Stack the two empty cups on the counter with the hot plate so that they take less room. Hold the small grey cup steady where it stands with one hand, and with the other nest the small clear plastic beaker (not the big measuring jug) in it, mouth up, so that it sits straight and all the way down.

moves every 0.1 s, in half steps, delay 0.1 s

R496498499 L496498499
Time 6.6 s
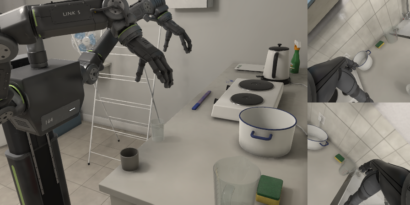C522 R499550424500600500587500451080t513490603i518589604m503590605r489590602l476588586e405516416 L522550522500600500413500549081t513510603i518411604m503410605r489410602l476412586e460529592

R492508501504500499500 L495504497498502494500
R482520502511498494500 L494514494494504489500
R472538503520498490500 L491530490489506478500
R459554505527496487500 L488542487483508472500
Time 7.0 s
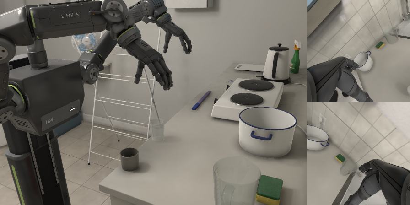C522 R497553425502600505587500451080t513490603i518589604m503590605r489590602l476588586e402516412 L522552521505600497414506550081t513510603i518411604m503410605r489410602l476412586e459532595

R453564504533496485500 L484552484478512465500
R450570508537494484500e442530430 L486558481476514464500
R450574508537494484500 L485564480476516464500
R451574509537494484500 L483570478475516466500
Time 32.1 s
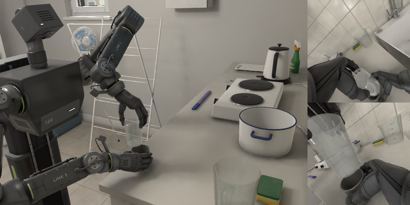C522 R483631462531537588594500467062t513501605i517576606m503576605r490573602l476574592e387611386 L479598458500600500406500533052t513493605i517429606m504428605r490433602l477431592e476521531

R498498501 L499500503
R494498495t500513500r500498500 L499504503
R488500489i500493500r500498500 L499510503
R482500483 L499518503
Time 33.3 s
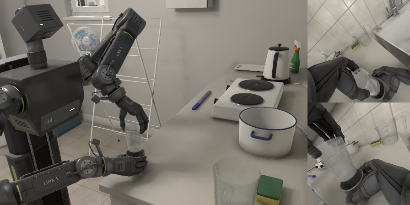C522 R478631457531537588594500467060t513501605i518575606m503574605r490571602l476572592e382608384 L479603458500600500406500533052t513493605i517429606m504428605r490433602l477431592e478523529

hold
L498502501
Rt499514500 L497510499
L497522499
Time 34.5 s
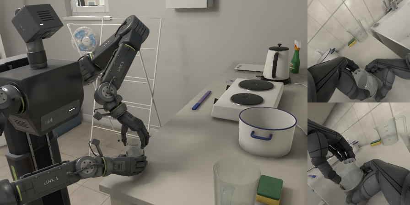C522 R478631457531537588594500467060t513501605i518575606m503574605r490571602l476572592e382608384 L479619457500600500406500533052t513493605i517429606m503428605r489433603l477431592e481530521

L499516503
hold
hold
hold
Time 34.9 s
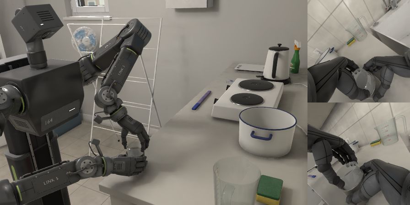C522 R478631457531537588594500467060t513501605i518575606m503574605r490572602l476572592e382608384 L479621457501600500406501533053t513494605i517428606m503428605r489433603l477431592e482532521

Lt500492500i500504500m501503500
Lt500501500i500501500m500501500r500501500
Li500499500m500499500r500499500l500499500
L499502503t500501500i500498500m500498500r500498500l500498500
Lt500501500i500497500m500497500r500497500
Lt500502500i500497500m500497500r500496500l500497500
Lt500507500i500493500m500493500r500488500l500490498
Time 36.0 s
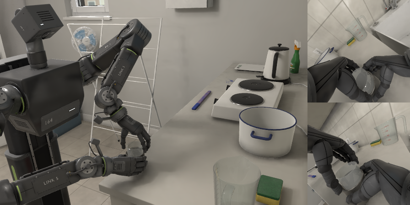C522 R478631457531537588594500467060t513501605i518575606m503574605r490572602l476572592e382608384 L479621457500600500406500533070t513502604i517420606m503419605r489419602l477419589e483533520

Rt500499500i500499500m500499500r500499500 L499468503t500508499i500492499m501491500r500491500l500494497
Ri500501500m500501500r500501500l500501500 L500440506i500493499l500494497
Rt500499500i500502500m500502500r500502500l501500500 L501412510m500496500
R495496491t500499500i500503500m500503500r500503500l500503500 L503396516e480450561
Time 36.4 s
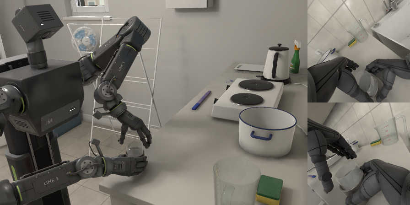C522 R478631457531537588594500467064t513499605i518576606m503575605r490572602l476572592e382608384 L479615458500600500406500533081t513510604i517412605m504411605r489410602l476413586e482530523

R490494474t500498500i500503500m500503500r500504500l500503499 L505392522e478452568
R482486449t500493499i500510499m500512500r500513500l499512496 L507402527e480460567
R473474429t500493499i500510499m500512500r500515500l500511495 L507420527e484472562
R469460417t500494499i500508499m500509500l500510495 L505444523
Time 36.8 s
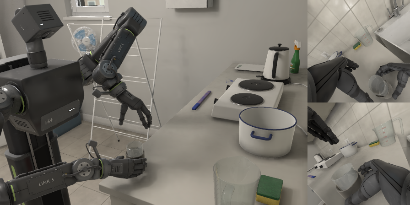C522 R476629449531537588594500467080t513493604i518586605m503586605r489585603l476582589e378602380 L480596462500600500406501533081t513510603i517413605m504410605r489410602l477412586e478521536

R469446417r500505499 L502468514
R473442429l500501499
R479442446
R487456464 L501500502
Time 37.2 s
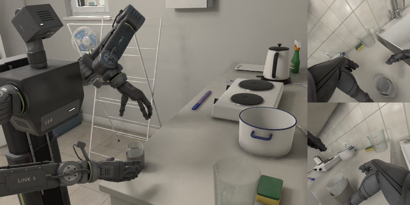C522 R472622438531537587594500466080t513490603i518589604m503589605r489590602l476586586e372588376 L481593463500600500406500533081t513510603i517413605m504410605r489410602l477412586e477520540

R492474482
hold
R499496503
hold
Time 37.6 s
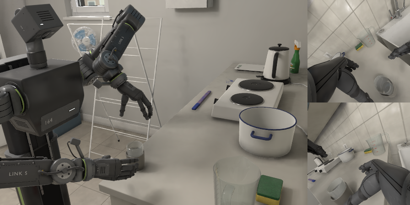C522 R470617434531537587594500466080t513490603i518589604m503589605r489590602l476586586e370579374 L481593463500600500406500533081t513510603i517413605m504410605r489410602l477412586e477520540

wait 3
R499500504
R500500506
hold
hold
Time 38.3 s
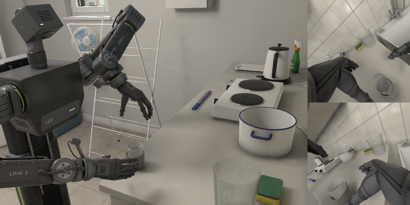C522 R470617434531537588594500467080t513490603i518589604m503589605r489590602l476586586e371579374 L481593463500600500406500533081t513510603i517413605m504410605r489410602l477412586e477520540

hold
hold
hold
hold
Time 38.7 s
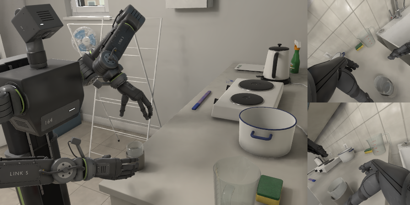C522 R470617435531537588594500467080t513490603i518589604m503589605r489590602l476586586e371579375 L481593463500600500406500533081t513510603i517413605m504410605r489410602l477412586e477520540

hold
hold
hold
hold
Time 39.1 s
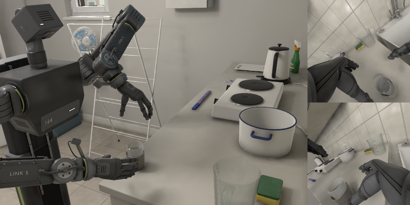C522 R470617435531537588594500467080t513490603i518589604m503589605r489590602l476586586e371579374 L481593463500600500406500533081t513510603i517413605m504410605r489410602l477412586e477520540

done
